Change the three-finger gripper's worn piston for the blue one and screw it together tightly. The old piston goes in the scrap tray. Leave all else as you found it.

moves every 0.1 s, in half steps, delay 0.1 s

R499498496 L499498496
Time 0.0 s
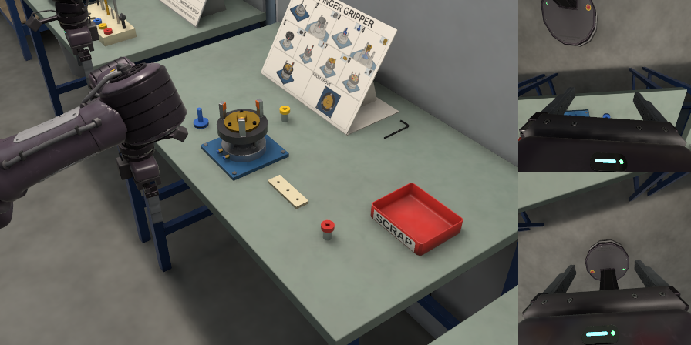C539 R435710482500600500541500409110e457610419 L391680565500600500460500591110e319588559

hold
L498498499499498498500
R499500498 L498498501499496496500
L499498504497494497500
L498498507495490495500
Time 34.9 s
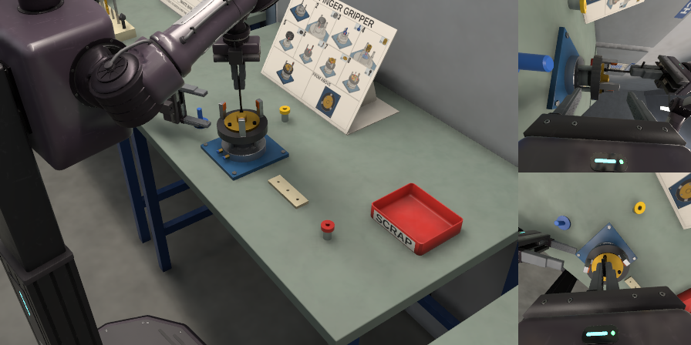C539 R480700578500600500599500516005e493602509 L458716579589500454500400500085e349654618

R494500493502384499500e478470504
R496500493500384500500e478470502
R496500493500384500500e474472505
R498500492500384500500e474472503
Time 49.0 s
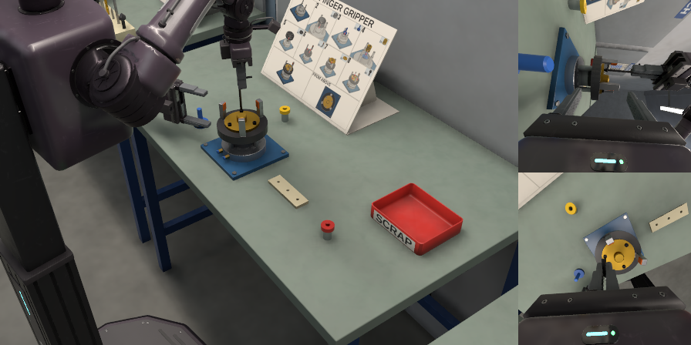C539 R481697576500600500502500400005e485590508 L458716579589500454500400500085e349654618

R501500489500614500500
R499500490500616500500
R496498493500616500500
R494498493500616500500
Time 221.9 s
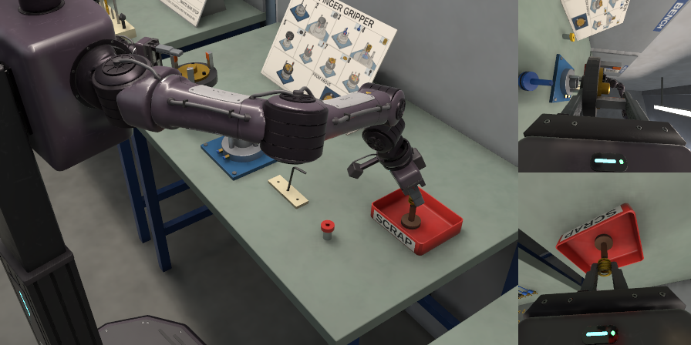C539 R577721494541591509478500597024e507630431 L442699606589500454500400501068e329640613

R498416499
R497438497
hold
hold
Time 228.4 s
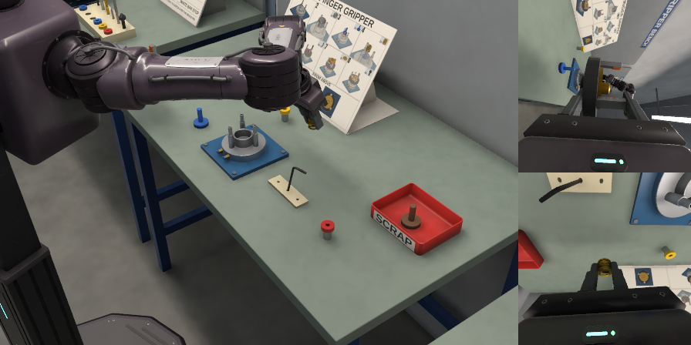C539 R519710554529592525433501574024e500626464 L403699617595500470500400501068e291641604

R382500569499468502500e507494569
R382500569501468502500e504494578
R383498571502468501500e499494584
R383498571502470501500e494492587
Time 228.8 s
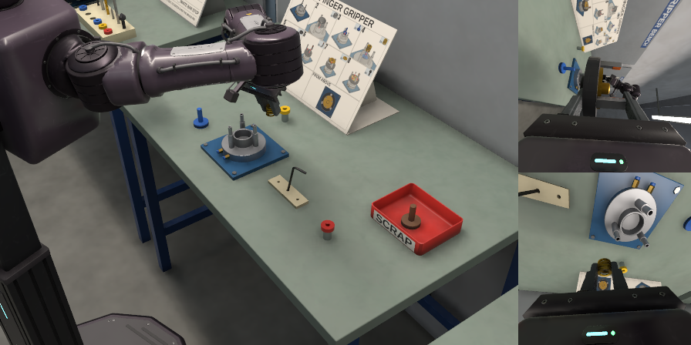C539 R494710570521593531417500556024e501624481 L403699617595500470500400501068e291640604

R382498569502470501500e487494593
R382498569504468501500e480498597
R383498571504468499500
R385496570506470498500
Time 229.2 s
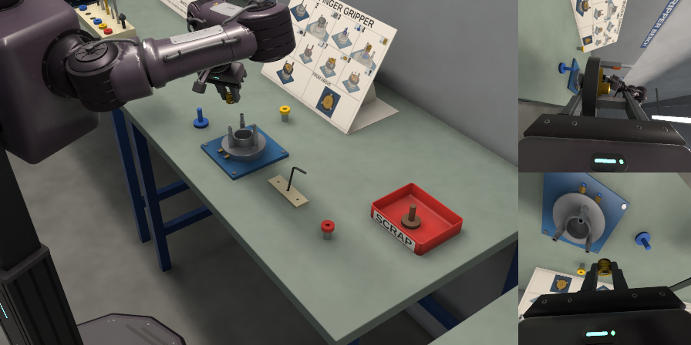C539 R468710587513592537406500535024e497623502 L403699617595500470500400501068e291640604

R390504565506472498500
R418536546504478499500
R451566526504486499500
R481558507
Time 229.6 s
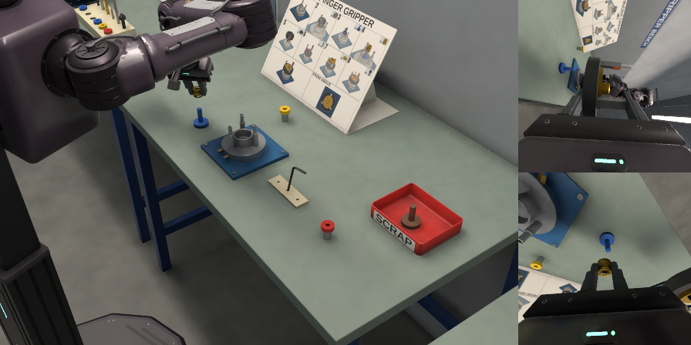C539 R448720599508591541402500518024e490628517 L403699617595500470500400501068e291640604

R497530497
R503508495
hold
R501498496
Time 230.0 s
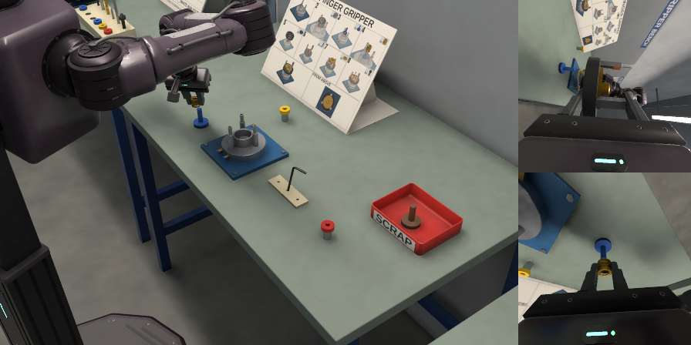C539 R449722599508591542402500518024e490631518 L403699617595500470500400501068e291640604

hold
hold
hold
hold
R503498495
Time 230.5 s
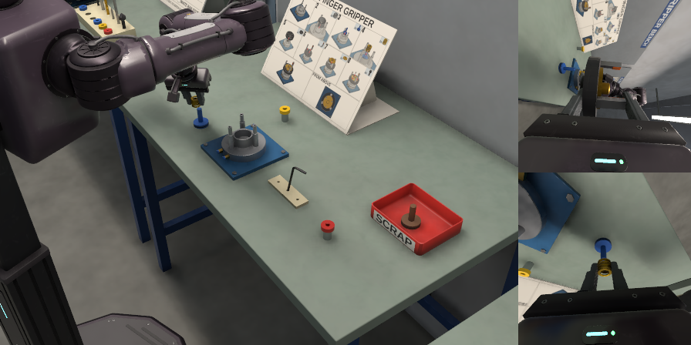C539 R449722599508591542402500518024e490631518 L403699617595500470500400501068e291640604

hold
hold
hold
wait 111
R501504512e490498515
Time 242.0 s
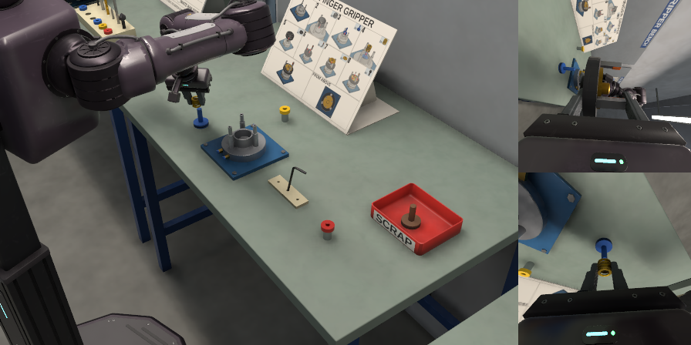C539 R449722599508591542402500518024e490631517 L403699617595500470500400501068e291640604

R505512524
R503516518
R501516502
R501514496
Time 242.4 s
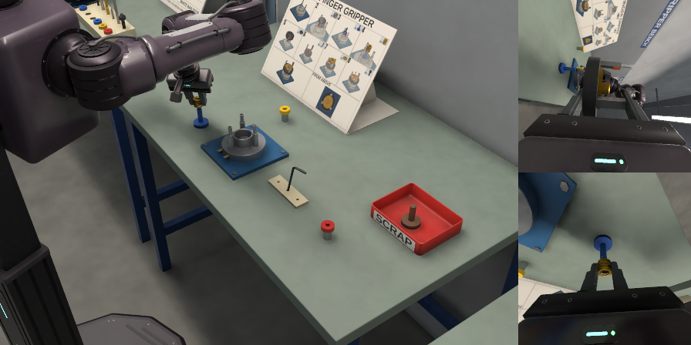C539 R449726603508591541402500518024e488632520 L403699617595500470500400501068e291640604

R503510495
R501510496
R499510496
hold
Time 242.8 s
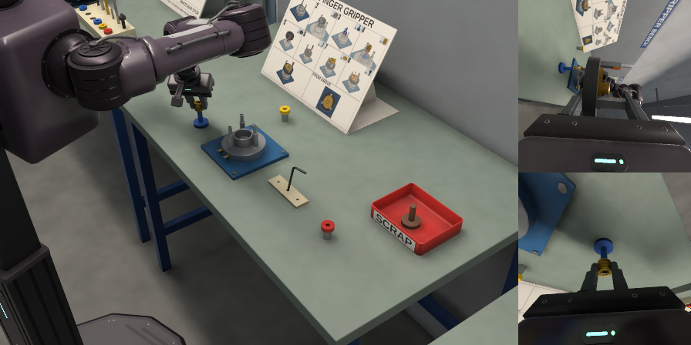C539 R450729602508591542402500518024e488634520 L403699617595500470500400501068e291640604

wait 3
R501498496
R501498496
hold
hold
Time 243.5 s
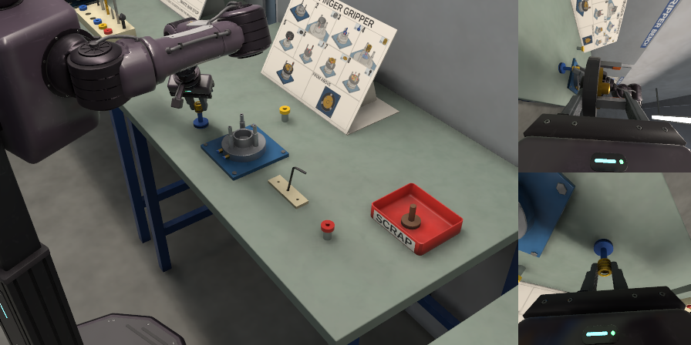C539 R450729602508591542402500518024e488634520 L403699617595500470500400501068e291640604

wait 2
R499524496
R499546496
R501542496
R501522498500498500514 L501490496
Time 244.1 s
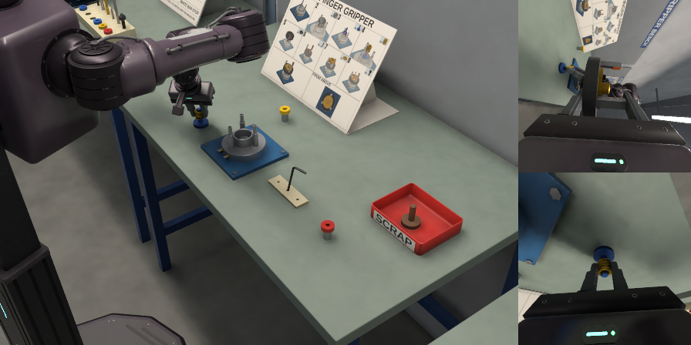C539 R450736602508591541402500518024e487638521 L403699617595500470500400501068e291640604

R501508496500500500510
hold
hold
R499494496
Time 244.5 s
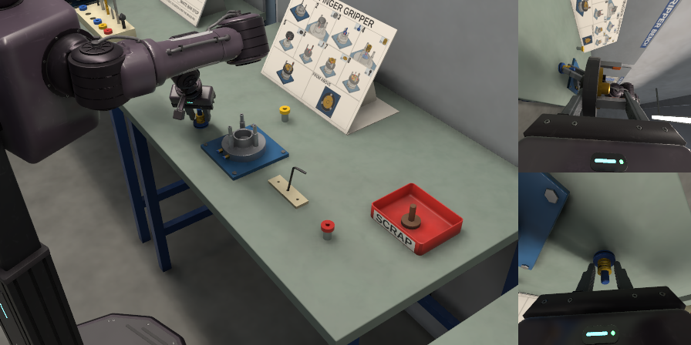C539 R450737602508591541402500518034e487639521 L403699617595500470500400501068e291640604

R499478496
R499464496
R501472496
hold
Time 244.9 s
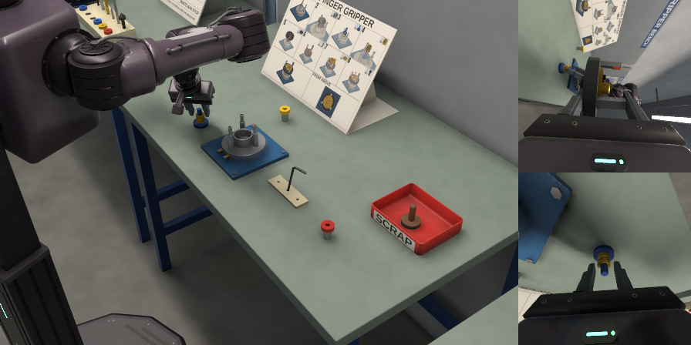C539 R449733602508591541402500518034e487636521 L403699617595500470500400501068e291640604

hold
hold
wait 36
R499496498501500502466
hold
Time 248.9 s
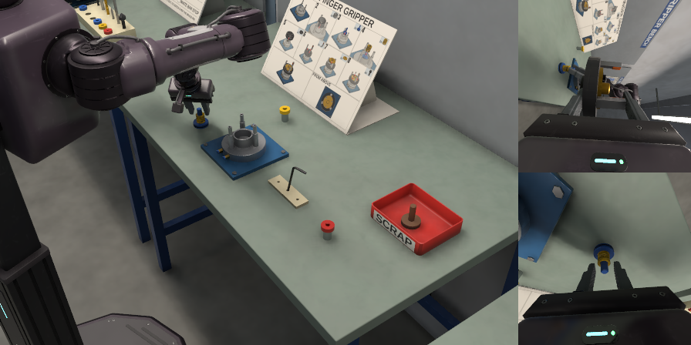C539 R450732602508591541402500518034e487636521 L403699617595500470500400501068e291640604

hold
hold
hold
hold
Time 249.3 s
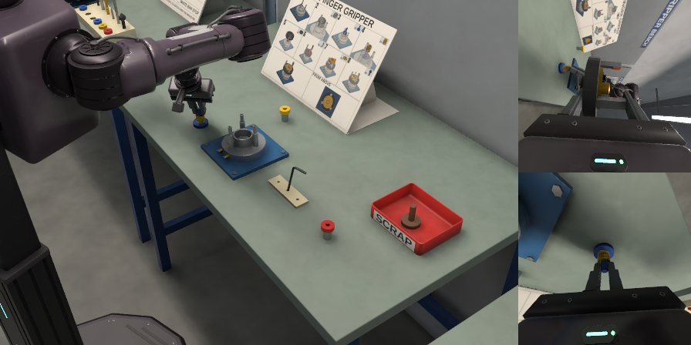C539 R450732603507591541402499518013e488636521 L403699617595500470500400501068e291640604

hold
hold
hold
hold
R499498496
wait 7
R499458496
R499416496
R501386496e505438490
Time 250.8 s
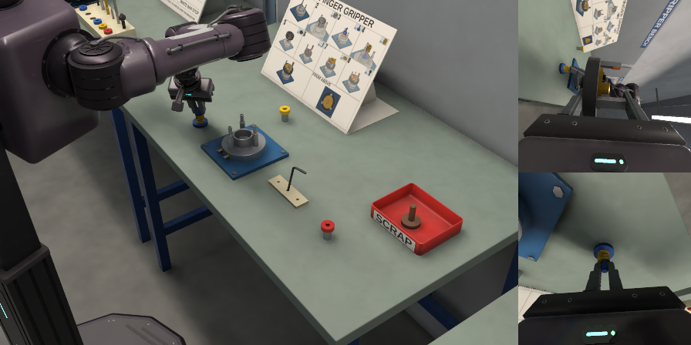C539 R449726603507591542402499518013e488632519 L403699617595500470500400501068e291640604

R501374496e502432491
R501372496e499438490
R501386496e497448490
R501432498e495468497
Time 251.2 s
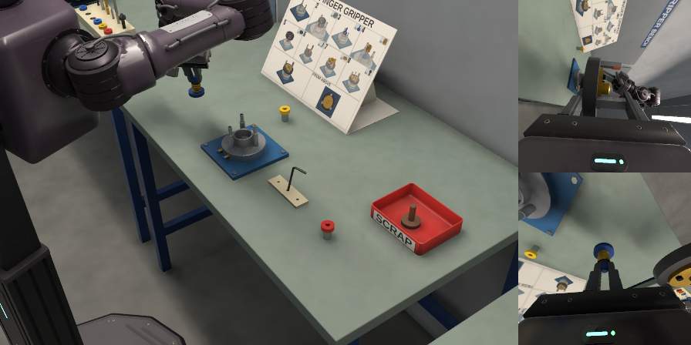C539 R449700602507591542402499518013e489618516 L403699617595500470500400501068e291640604

R499476498
hold
hold
hold
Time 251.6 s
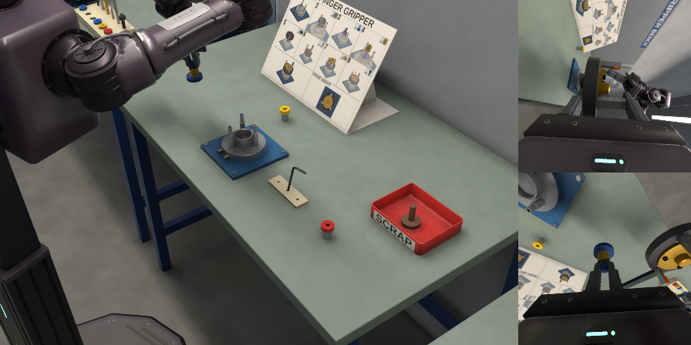C539 R449695603507591541402499518013e489617516 L403699617595500470500400501068e291640604

R500496494
hold
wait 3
B500500499
B501498497
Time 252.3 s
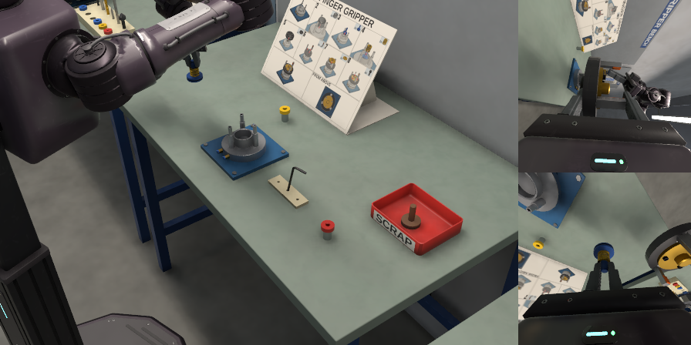C539 R450695602507591541402499518013e489617516 L403699617595500470500400501068e291640604

B502497495
B503496494
B504495492
B504494491
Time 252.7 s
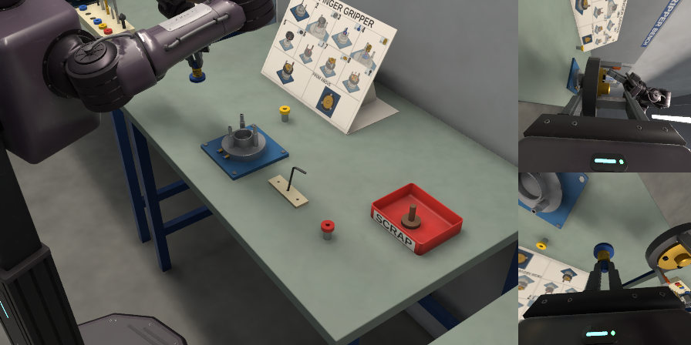C539 R453695601508591541402499520013e491617513 L406699617595500468500400501068e295640606

B504494490
B505493489
B506492487
B506492487
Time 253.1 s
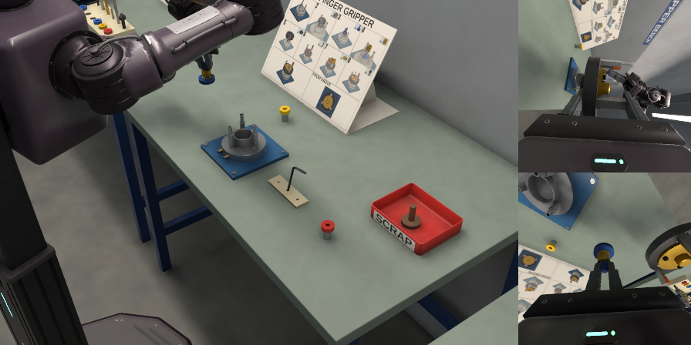C539 R460695598509591541403499523013e496617509 L414699615594500465500400501068e302640608

B506492486
B506491486
B506491487
B505492487
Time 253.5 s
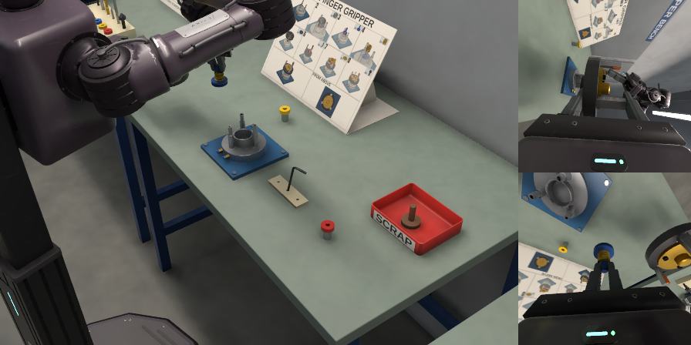C539 R469695594511591540404499527013e501617504 L423699613592500461500400501068e312640611

B505492487
B505492488
B505493489
B505494490
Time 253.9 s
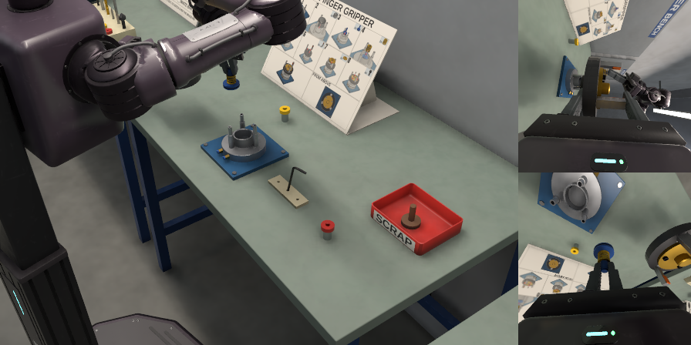C539 R476695590512591540405499531013e505617499 L432699611591500458500400501068e320640612

B504495491
B503496493
B502496494
B502497496
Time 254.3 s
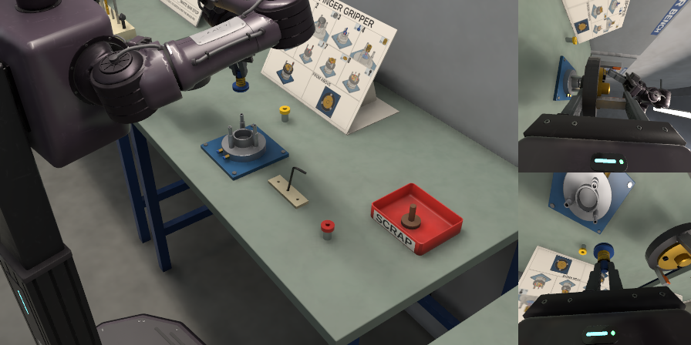C539 R481695587513591540406499533013e507617495 L438699609590500456500400501068e325640613

B501499498
B501500499
B501499498
hold
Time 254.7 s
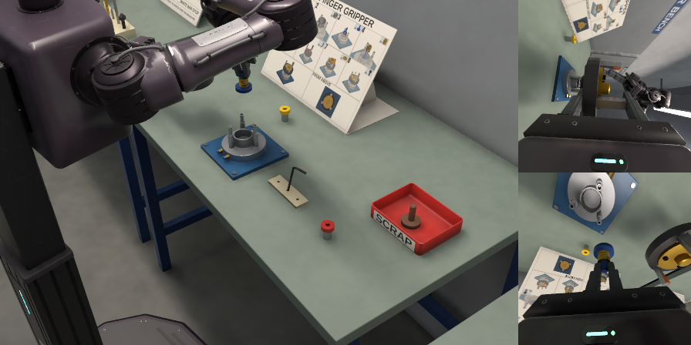C539 R483695586514591540406499534013e508617495 L439699609589500455500400501068e326640614

hold
hold
hold
hold
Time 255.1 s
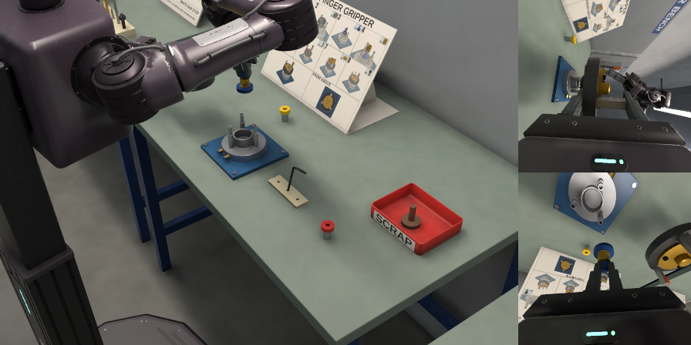C539 R483695586514591540406499534013e508617494 L440699608589500455500400501068e327640614

hold
hold
hold
L499496496500500500500
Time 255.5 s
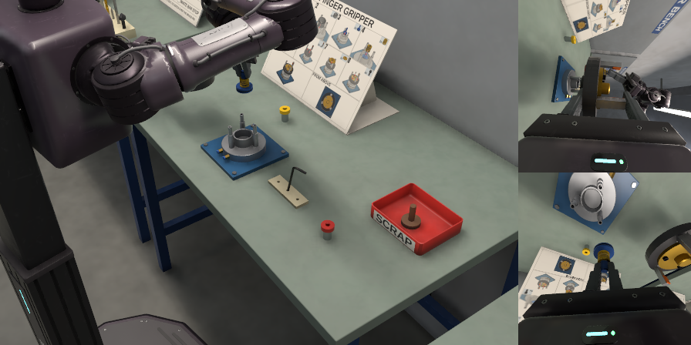C539 R483695586514591540406499534013e508617494 L439699608589500455500400501068e327640614

hold
hold
L500492494
L500492494
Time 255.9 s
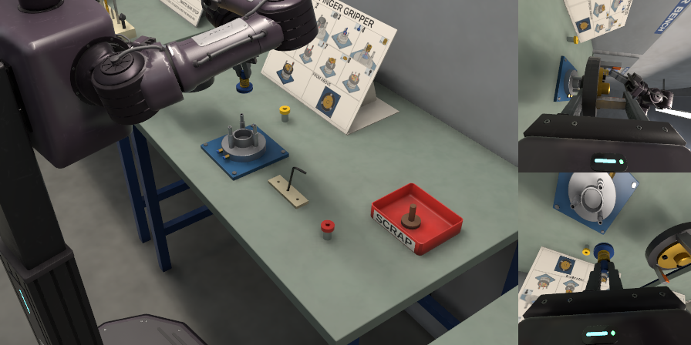C539 R483695586514591540406499534013e508617494 L439700609589502455502400500068e326640614

hold
hold
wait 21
R499500490
R495510462500506500500 L499488496498500494500
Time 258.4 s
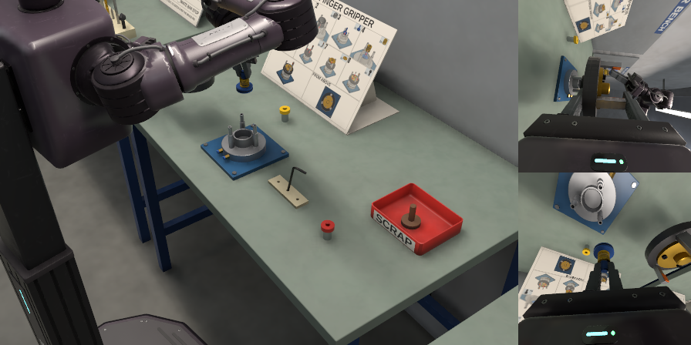C539 R483695586514591540406499534013e508617494 L439700608589502455502400500068e326640614

R492520429500514500500 L499484496498500492500
R490524413502516499500
R491524419501514498500 L500490492496500495500
R494522450499510498500 L500490494
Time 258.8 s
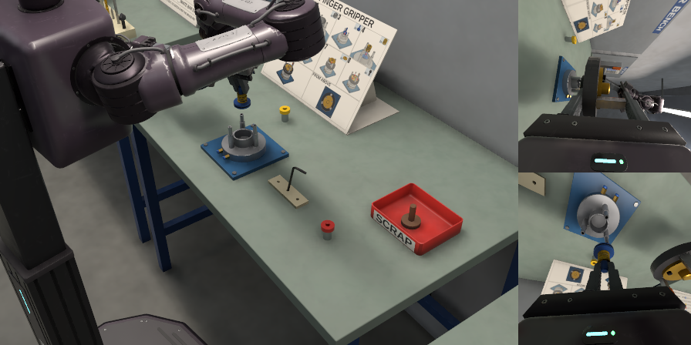C539 R481700570519590539410500544013e511619486 L439699608589500455501400501068e326640614

R497518482
R498510499
hold
R499498496
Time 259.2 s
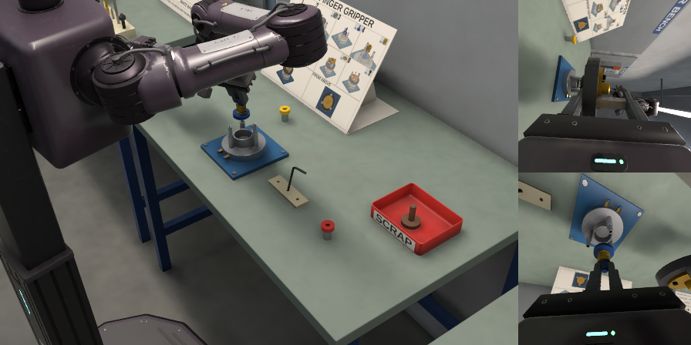C539 R481703569520591537411500546013e512620486 L439699609589500455501400501068e327640614

hold
hold
hold
hold
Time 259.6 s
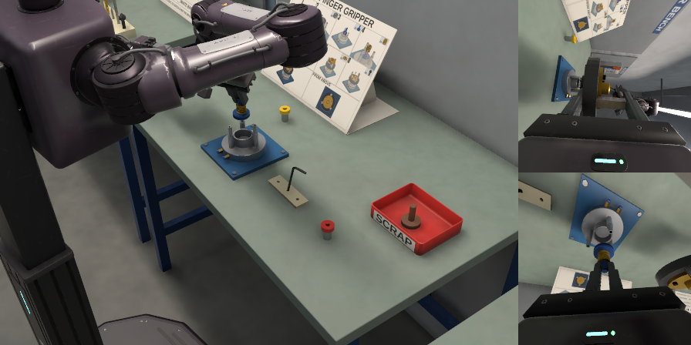C539 R481703568520591538411500546013e512620486 L439699608589500455501400501068e326640614

hold
hold
hold
hold
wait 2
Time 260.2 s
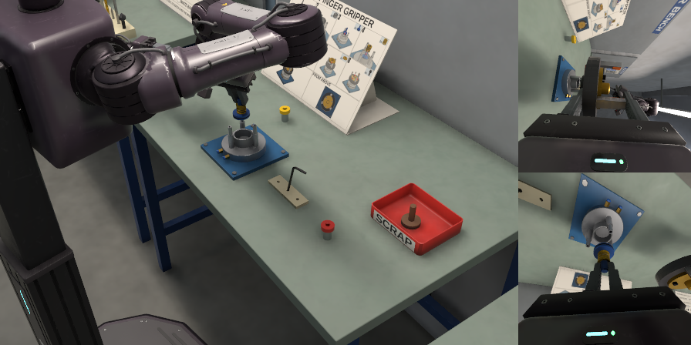C539 R481703568519591538411500546013e512620486 L439699608589500455501400501068e326640614

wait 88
R499516496
R499534496
R501540496
R501540496
